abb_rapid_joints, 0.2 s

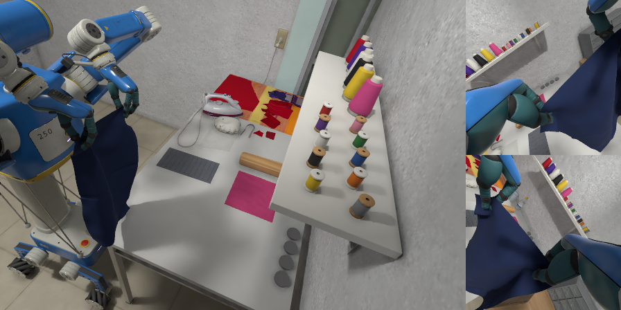R joints 113 86 -57 122 102 -87 42, 431 -167 456, 17 -11 -98, 91 39 11, 0, tips 16 35 126, 20 49 125, 4 47 126. L joints 125 65 -68 123 97 -88 96, 413 21 421, 8 -17 -98, -100 -6 -7, 0, tips 15 -38 126, 20 -51 126, 4 -47 125. Torso joints 541. Base. Camera 844 -543 917, -10 73 -68, 94 29 16
T_ROB_R: MoveAbsJ [113.0,86.3,-56.5,122.1,101.6,-87.4,42.0], vmax, fine, tool0;
T_ROB_R: g_MoveTo 0.0;
T_ROB_R: Set_thumb [16.2,35.4,125.6];
T_ROB_R: Set_index [20.2,49.0,125.1];
T_ROB_R: Set_middle [4.2,47.1,125.8];
T_ROB_L: MoveAbsJ [125.0,64.7,-68.1,123.4,97.4,-88.5,96.2], vmax, fine, tool0;
T_ROB_L: g_MoveTo 0.0;
T_ROB_L: Set_thumb [15.3,-38.0,125.6];
T_ROB_L: Set_index [20.5,-50.5,125.6];
T_ROB_L: Set_middle [4.4,-46.7,125.5];
Set_torso [541.5];
Set_base [0.0,0.0,0.0];

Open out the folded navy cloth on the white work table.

T_ROB_R: MoveAbsJ [114.5,87.1,-56.6,124.2,101.5,-90.7,52.4], vmax, fine, tool0;
T_ROB_R: Set_thumb [16.4,57.4,117.7];
T_ROB_R: Set_index [19.4,37.4,120.7];
T_ROB_R: Set_middle [5.0,40.7,122.9];
T_ROB_L: MoveAbsJ [127.3,63.4,-67.7,121.0,99.0,-92.1,92.3], vmax, fine, tool0;
T_ROB_L: g_MoveTo 0.5;
T_ROB_L: Set_thumb [16.8,-59.2,118.0];
T_ROB_L: Set_index [19.6,-37.6,120.7];
T_ROB_L: Set_middle [4.9,-41.4,122.3];
Set_base [0.0,0.1,0.0];
